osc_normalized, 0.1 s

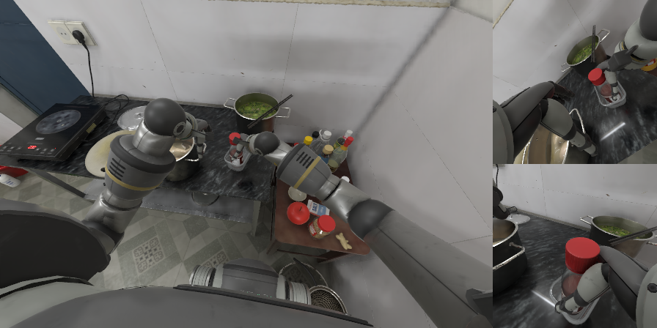R 594 121 851, -8 56 -82, 99 12 -1, 74, tips 12 -4 104, 18 82 105, 3 85 105, -11 84 102, -23 82 89. L 510 189 961, 0 0 -100, -100 0 0, 81, tips 13 10 103, 18 -89 104, 3 -89 105, -11 -90 102, -24 -88 86. Camera 179 11 1341, 58 9 -81, 15 -99 0

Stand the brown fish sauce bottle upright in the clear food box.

[0.004, -0.031, 0.040, 0.000, 0.000, 0.000, -0.81, 0.000, 0.000, 0.000, 0.000, 0.000, 0.000, 0.000, -0.007, 0.000, 0.000, 0.000, 0.000, 0.000, 0.000, 0.000, 0.000, 0.000, 0.000, 0.000, 0.000, 0.000, -1.00, 0.000, 0.000, 0.000, 0.000, 0.000, 0.000, 0.000, 0.000, 0.000, 0.000, 0.000, 0.000, 0.000, 0.000, 0.000]
